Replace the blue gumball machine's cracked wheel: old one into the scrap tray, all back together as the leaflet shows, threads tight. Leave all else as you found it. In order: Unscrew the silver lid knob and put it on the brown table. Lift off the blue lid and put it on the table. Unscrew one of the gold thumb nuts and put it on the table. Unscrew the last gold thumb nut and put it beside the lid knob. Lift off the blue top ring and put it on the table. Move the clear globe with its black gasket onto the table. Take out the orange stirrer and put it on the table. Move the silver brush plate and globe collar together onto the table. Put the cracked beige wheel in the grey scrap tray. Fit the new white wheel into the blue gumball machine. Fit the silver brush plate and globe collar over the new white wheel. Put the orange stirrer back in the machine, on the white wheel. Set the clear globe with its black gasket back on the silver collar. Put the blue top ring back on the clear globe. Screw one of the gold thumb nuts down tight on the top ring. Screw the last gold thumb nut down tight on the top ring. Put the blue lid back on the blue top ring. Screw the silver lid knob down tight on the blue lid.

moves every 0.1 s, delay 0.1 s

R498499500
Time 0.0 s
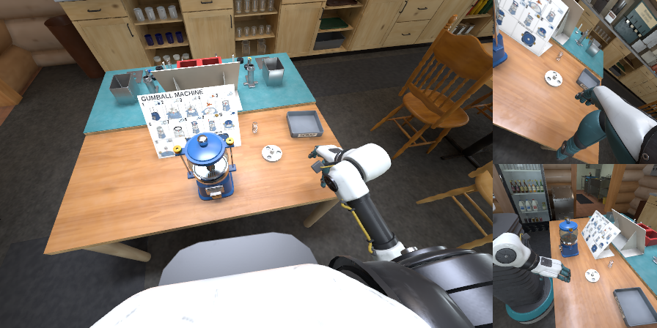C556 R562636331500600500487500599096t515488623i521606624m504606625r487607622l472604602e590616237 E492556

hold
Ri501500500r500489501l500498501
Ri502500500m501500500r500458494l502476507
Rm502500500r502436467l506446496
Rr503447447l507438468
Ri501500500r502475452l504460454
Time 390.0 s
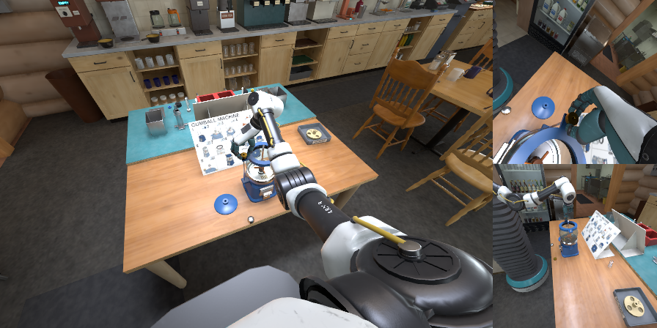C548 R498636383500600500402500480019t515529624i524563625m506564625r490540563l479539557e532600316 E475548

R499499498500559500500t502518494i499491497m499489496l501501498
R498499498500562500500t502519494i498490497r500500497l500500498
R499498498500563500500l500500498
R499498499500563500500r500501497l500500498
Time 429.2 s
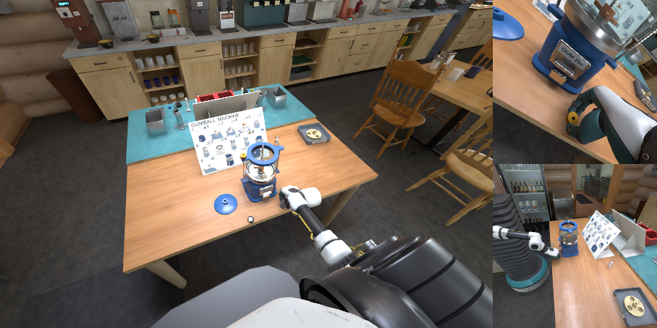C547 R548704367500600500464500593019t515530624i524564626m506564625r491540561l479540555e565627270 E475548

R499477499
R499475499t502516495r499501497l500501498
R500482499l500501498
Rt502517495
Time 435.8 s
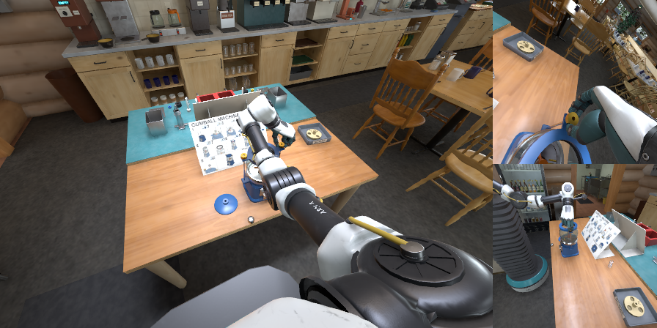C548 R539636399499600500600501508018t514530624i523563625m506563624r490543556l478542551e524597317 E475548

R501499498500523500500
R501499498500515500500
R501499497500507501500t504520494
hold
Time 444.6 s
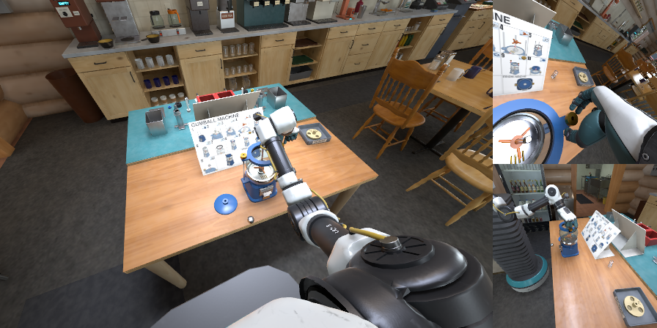C547 R539636399500600499534501594035t514521624i524571625m506572625r490540565l479539559e544615302 E475548

R499497499500440501500
R499497498500442501500
R500497499500444502500
R500497499500447502500
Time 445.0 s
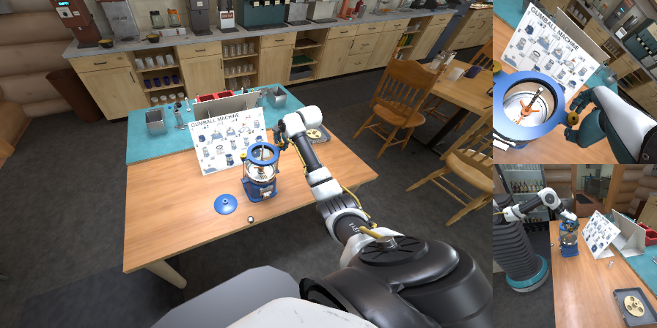C547 R538636399501600499456501590035t514521624i524571625m506572625r490540566l479539560e562610303 E475548

R500497500500451502500
R499497499500456501500
R499497499500461501500
R499498499500464500500
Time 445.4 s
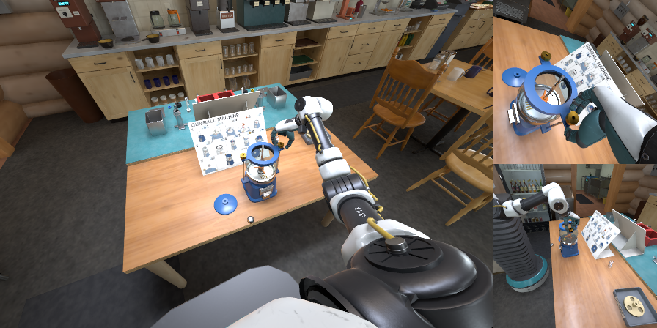C548 R539636399500600500410500544035t514521624i524571625m506572625r490540566l479539560e562599313 E475548

R500497499500469500500
R499497498500475500500
R499497497500482500500
hold
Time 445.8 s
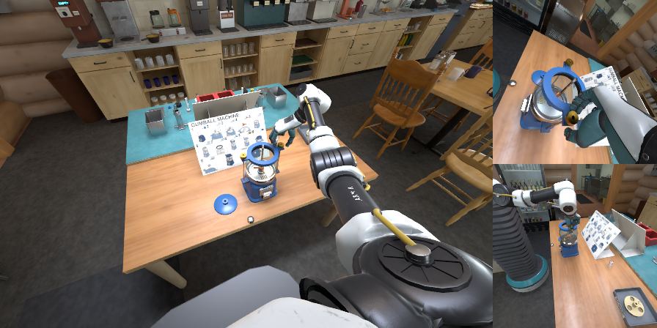C548 R539636399500600500400500503035t514521624i524571625m506572625r490540566l479539560e552586324 E475548

hold
R500498496
hold
hold
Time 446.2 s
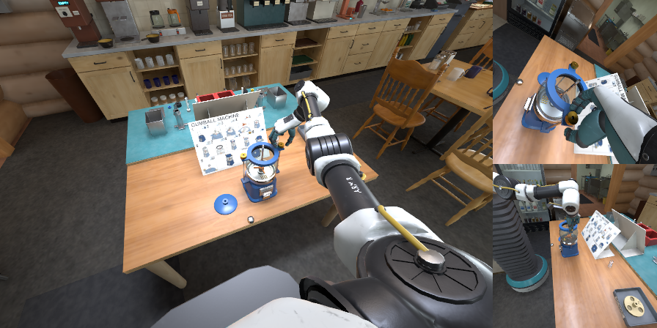C548 R539636399500600500400500495035t514521624i524571625m506572625r490540566l479539560e550580327 E475548

Rt501506500i499494500m500494500
R499498498500501500500t501502500i499499500m500499500
R499498497500502500500t501508499i499496500m500496499r500500499l500500499
R499497497t500504500i500495500m500495500r500500501l500499500
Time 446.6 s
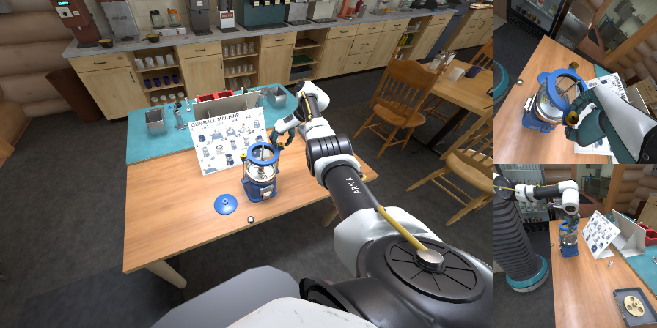C548 R539636399500600499400500495028t515525624i524568625m506568626r490540566l479539560e549580326 E475548

R499497496500502500500i500495500m500495500
R499497497501504500500t499502500i500495500m500496500r500500501
R500498497501511500500t500501500i500499500m500499500
R500498498500519500500t501509498i500496499m500496499r500501498l500501499
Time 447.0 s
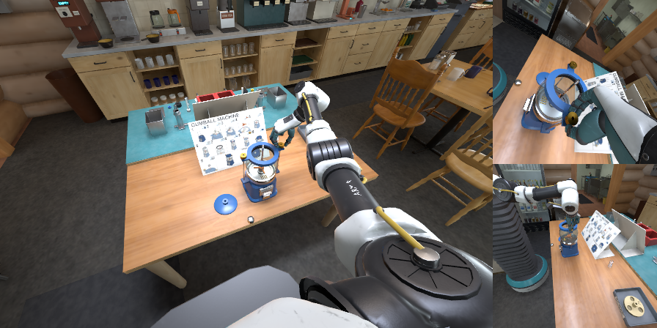C548 R539636399500600500400500499022t515528624i524565626m506565626r490540566l479538560e551584325 E475548

R500498498500525500500t502516495i499493497m500493497r500500497l501500497
R500498498500526500500t502519494i498490497m500490496
R500498498500530500500i498490497r500500497l501500497
R499498498500538500500t502513496i498491497m500492497r500500497l501500497
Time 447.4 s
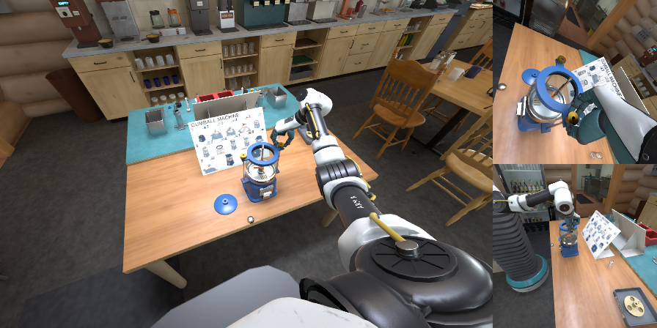C548 R539636399500600500404500527018t515531624i524564625m506564625r490540564l479539557e559595317 E475548

R499498498500546500500t502512497i499492498m499493498r500500497
R499498498500551500500r500500497l500500498
R499498498500552500500t502514496i498491498m499492497r500500497l500500498
R499498498500555500500t502516495i498490497
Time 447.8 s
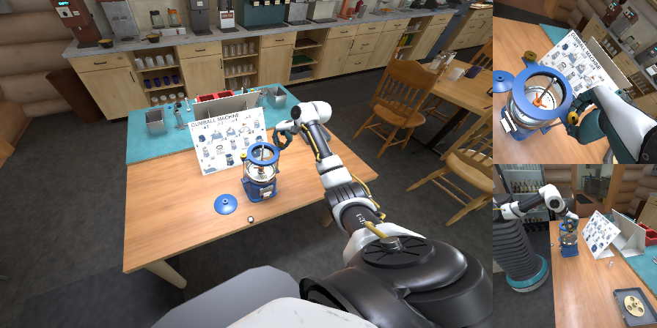C548 R539636399500600499434501575018t515530624i524564625m506563625r490540561l480539554e565606306 E475548

R499498499500557500500t503518494i498489497m500491496r500501498l500501498
R499498499500560500500
R499498499500561499500r499501498
R499499499499562499500r499501499l500501499
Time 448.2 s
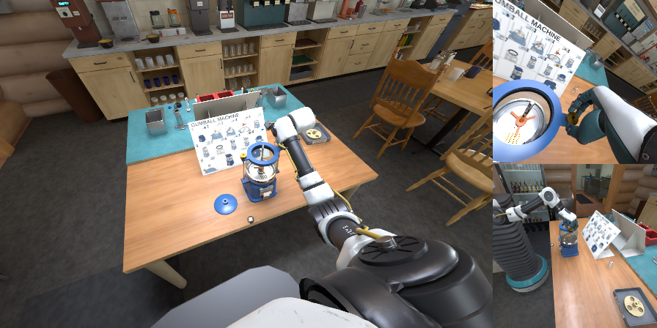C547 R539636399499600500503501600018t516530624i524563626m506562625r491540558l479540552e553615301 E475548

R499499499499562499500
R499499499499561499500
R499499499499560499500t502519494m500493497r500502499l500501499
R499498499499555499500
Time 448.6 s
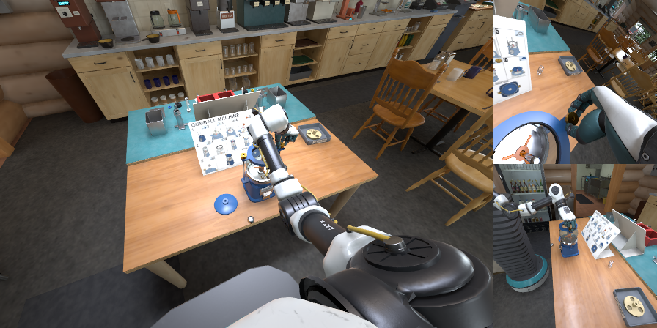C547 R539636399498600500575501566017t516530624i524563626m506562625r490541557l479541551e534611306 E475548

R500498499499546499500
R500498499499539500500
R500498499499535500500
R500498498499530500500
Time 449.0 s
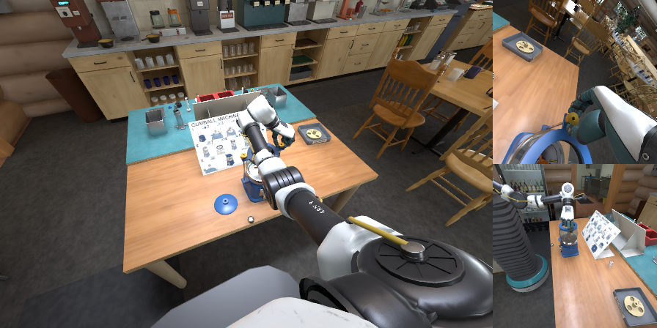C547 R539636399499600501600500508017t514530624i524562625m505562625r490543556l478541551e524597317 E475548

R500498498499523500500
R500498498499514501500
hold
Rt506519494
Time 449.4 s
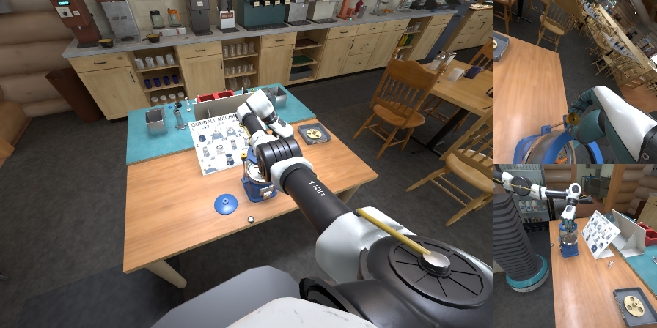C548 R539636400500600501597500475017t513530624i524562625m505563625r490543556l478541551e520580325 E475548

hold
Rt506518494
Rt502509498i499496499m500496499
R501498498500499500500t499500500i500501500m500501500
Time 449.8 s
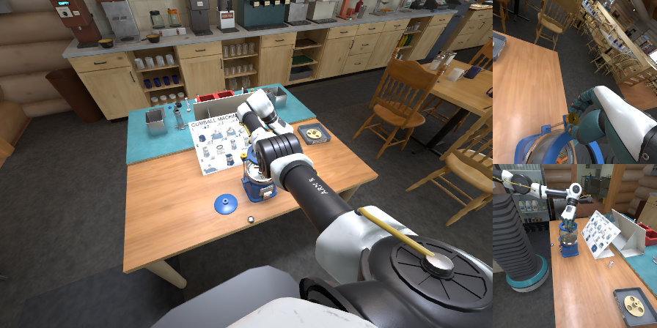C547 R539636400500600501597501474017t514530624i524562625m505563625r490543556l478541551e519579326 E475548

R500498498500493500500t499498500i500502500m500503500
R500498498499485500500t500496500i500504500m500504500
R500499497499479501500t501493500i500509500m500508500r500499502l500499502
R500498497499476501500t502493500i500507500m501507500r500497504l500499503
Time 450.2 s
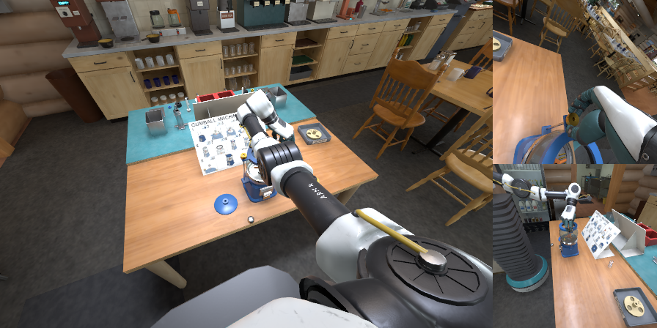C548 R539636400500600501598500483023t513527624i524565626m505566625r490543556l478541551e521586323 E475548

R500498496500476500500t502496500m501504500r500498506l501498506
R499497497500471500500t501499500r500499504l501498505
R499499498500461500500r500500502l500500502
R500499499500451500500r500500502l500500502
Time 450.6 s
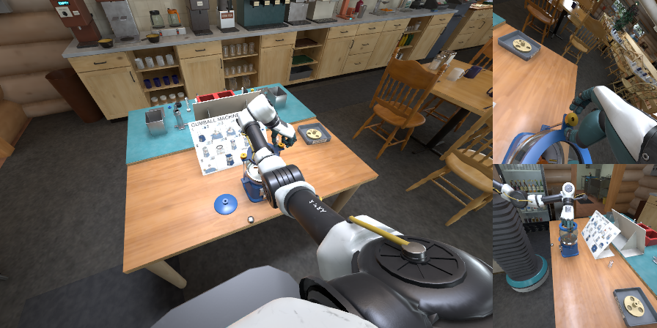C548 R539636399499600500599501516035t515521624i524571626m506572625r490540562l479539556e524600315 E475548

R500499499501445500500r500500502
R500498498501441500500l501499503
R500498498501439500500r500500502l500500502
R499498499501438500500r500500502
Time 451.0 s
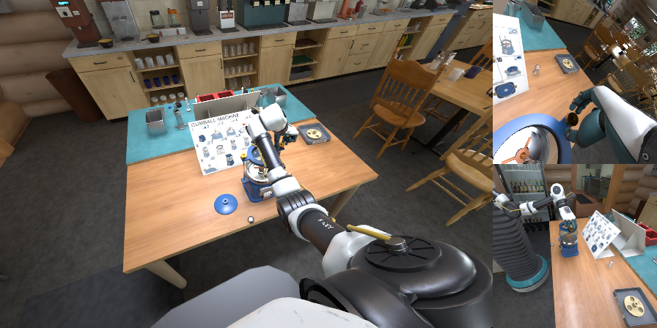C548 R539636399499600499564501576035t515522624i524571626m506572625r490540564l478539558e536613305 E475548

R499497499500438501500r500500502l500500501
R499497499500439501500
R499497499500441501500
R499498499500443501500
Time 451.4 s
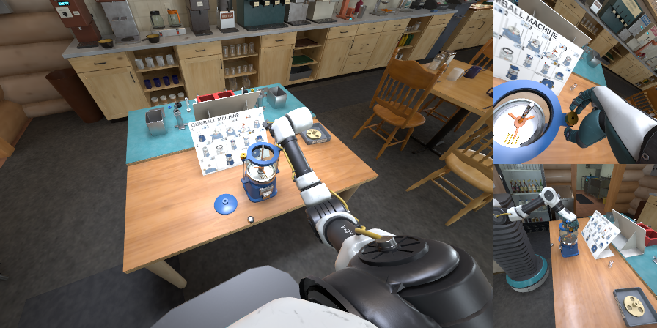C547 R539636399501600499487501599035t515522624i524571626m506572625r490540566l478539560e556614301 E475548

R499498499500446502500
R499497499500447502500
R499497499500452501500
R500497500500458501500
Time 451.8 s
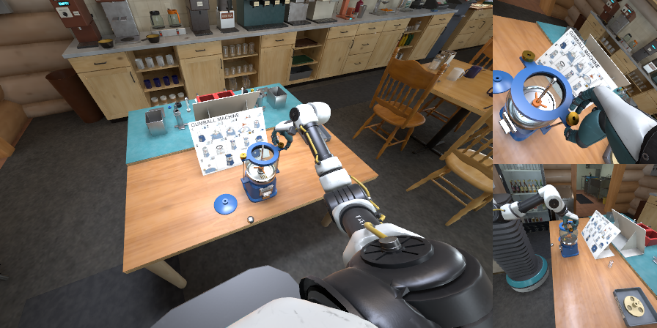C548 R538636399501600500424501564035t515522624i524571626m506572625r490540566l478539560e564604308 E475548

R500498499500462501500
R500497499500465500500
R499497498500470500500
R499497497500477500500
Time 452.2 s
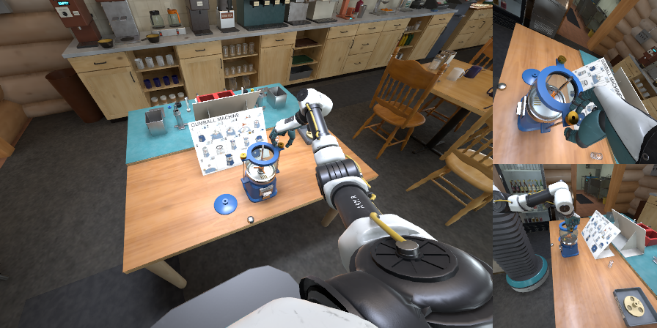C548 R539636399500600500401500517035t515522624i524571626m506572625r490540566l478539560e556592319 E475548

R499497496500486500500
hold
hold
hold
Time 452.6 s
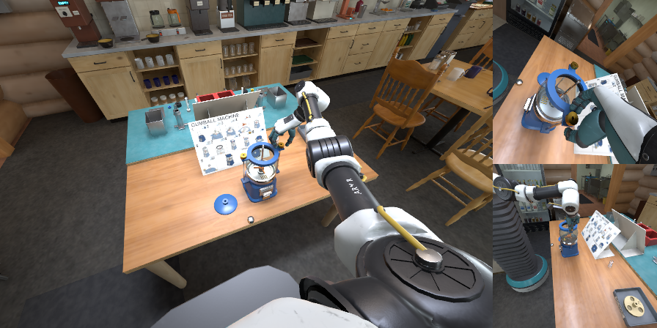C548 R539636399499600500400499494035t515522624i524571626m506572625r490540566l478539560e550581326 E475548

hold
hold
hold
R499497496
hold
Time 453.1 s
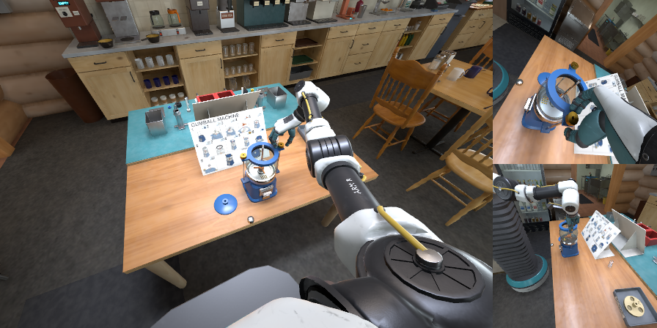C548 R539636399500600500400500495035t515522624i524571626m506572625r490540566l478539560e550581326 E475548

hold
hold
Rt500505500i499495500m500496500
R499498498500501500500t500504500i499496500m500497500
R499498498500502500500t501506499i499496499m500497499r500500499l501500499
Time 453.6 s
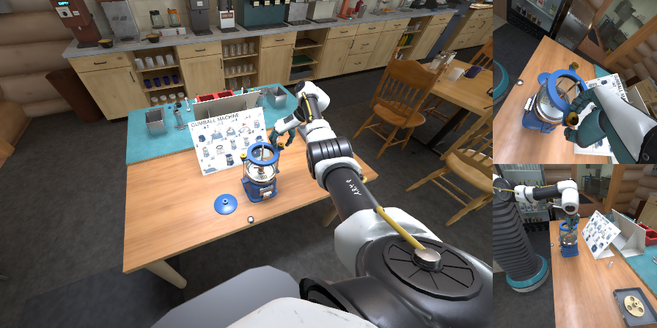C548 R539636399500600500400500495034t515522624i524571626m506571625r490540566l478539560e550582326 E475548

R499498497500502500500t500503500i500495500m500496500r500500501l501500500
R499498497500502500500t500503500i500495500m500496500r500500501
R500498497500504500500t500502501r500500501
R500498498500511500500t500503500i500496500m500496500
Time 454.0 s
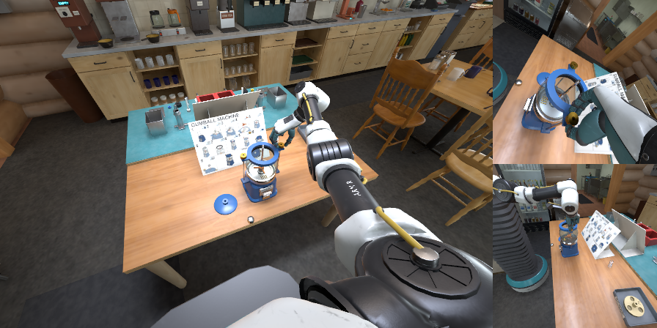C548 R539636399500600499400500497023t515527624i523565626m506566625r490540566l479539560e551583325 E475548

R500499498501520499500t500499500i500500499m500495500
R500498497501525500500t500505499i500497499m500498499r500500499
R500499497500527500500t501513497i499493498m500495498r500500497l500500498
R501499498500531500500t502521493i499490497m499492496l500500497
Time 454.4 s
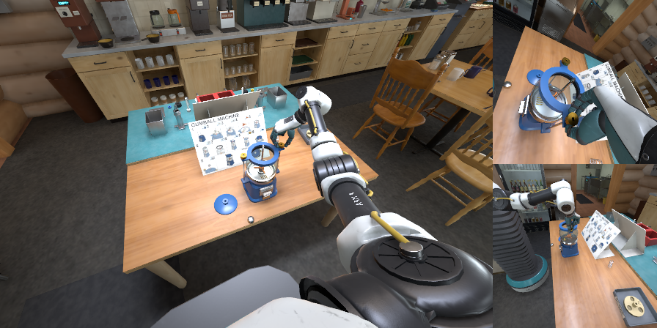C548 R539636399500600500402500519021t515527624i524563625m506564626r490540566l479539560e558593318 E475548

R500499499500539500500i498490497m499490496r500500497l501500497
R500498499500547500500i498489497m499489496r500500497l501500497
R500498499500551500500t502518495r500500497
R500498498500553500500t502517495r500500497l500500498
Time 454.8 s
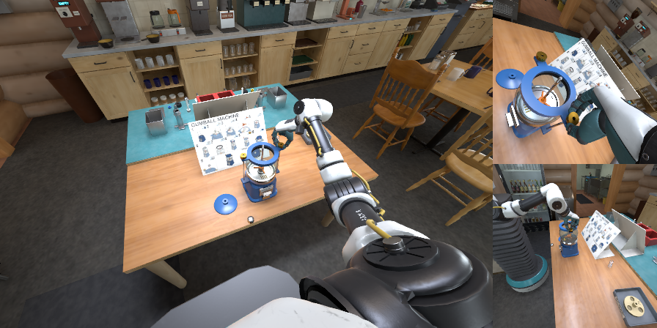C548 R539636399500600499423501563018t515531624i524563625m506565625r490540563l479539556e565604308 E475548

R500498498500555500500r500500497l500500498
R500499498500558500500
R500499499500560499500m500489495r500501497l500501498
R500498498500562499500
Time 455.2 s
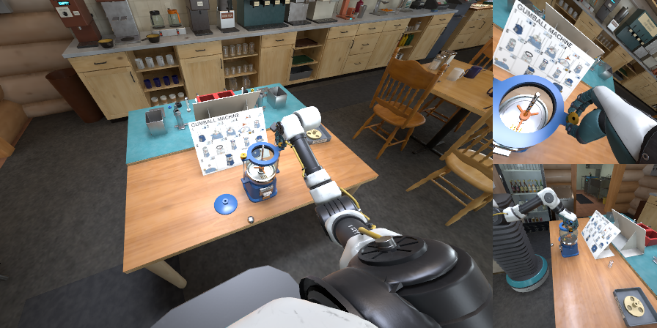C548 R539636399499600499485500599018t516531624i524562626m506565625r490540559l479539554e558613300 E475548

R501498498499562499500
R501499498499562499500r499501498l500501499
R501499498499561499500t500517494m500490496
R500498498499561499500t499513496i498492497m500493497l500501499
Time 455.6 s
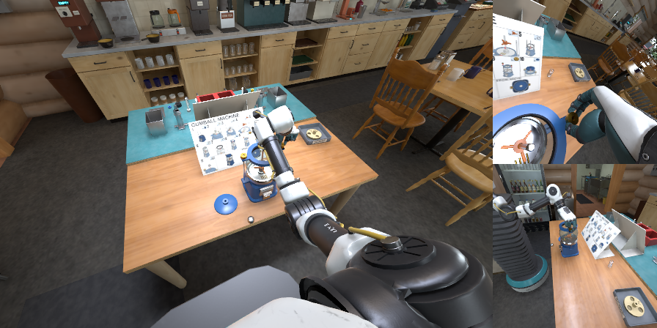C548 R539636399498600500562501579018t517531624i524562626m506564625r490541557l479540552e538614304 E475548

R500498497499555499500t499515495i498491497m500492497r500502499l500501499
R500498497499546499500t500517495i498490497m500491497
R500499497499540499500t500519494
R500498497499534500500
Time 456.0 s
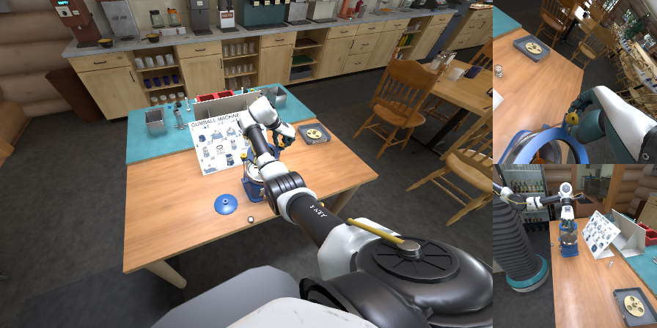C548 R539636399499600500599501516018t516530624i524562625m506564625r490543556l478541551e525600315 E475548

R500498497500528500500
R500499497500520500500m500491496
R500499497500511500500
hold
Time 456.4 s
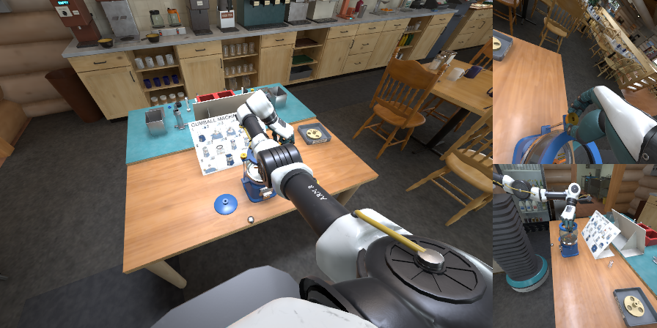C548 R539636399500600501597500478018t515530624i524561625m506563625r490543556l478542551e520583323 E475548

hold
hold
R500498497500499501500t500511497i499494498m500495498
R500498497500497501500t500501500i500499500m500499500
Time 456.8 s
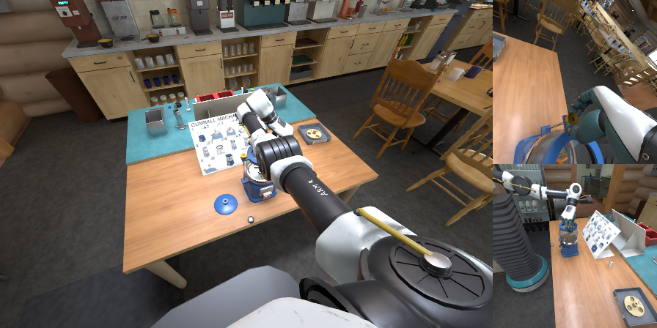C548 R539636399500600500597500474018t515530624i524561625m506564625r490543556l478542551e519580324 E475548

R500498497500489501500t500498500i500502500m500502500
R500498497500481501500t500496500i500504500m500504500
R500499497500476500500t499493500i500510500m500508500r500499502l500499501
R500498498500476500500t499493499i499510499m500506500r500498504l500499504
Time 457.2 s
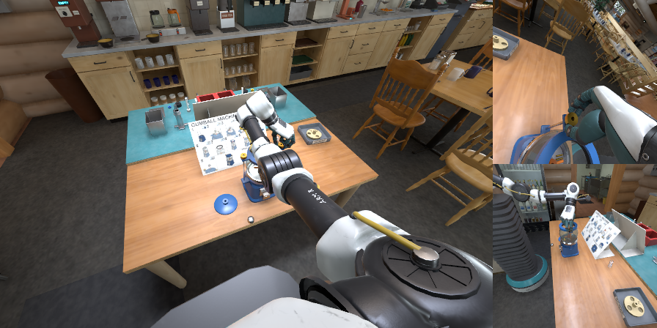C548 R539636399499600500600501490024t516526624i525565626m506567625r490543556l478542551e521589321 E475548

R500498499500474500500t499496500i499507500r500497505l500499503
R500498499500465500500t500499500i499502500r500499506l501499505
R500499499500454500500i500499500
R500499498501446500500r500500504l500500503
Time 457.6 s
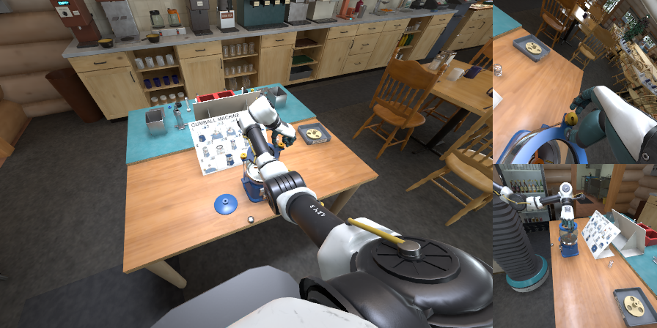C548 R539636399499600500595501531036t515521624i524573626m506571625r490540562l478540555e526602314 E475548

R500498498501441501500i500499500l500500502
R500498498501439500500r500500502l500500502
R499498498500439500500
R499499499500438500500r500500501
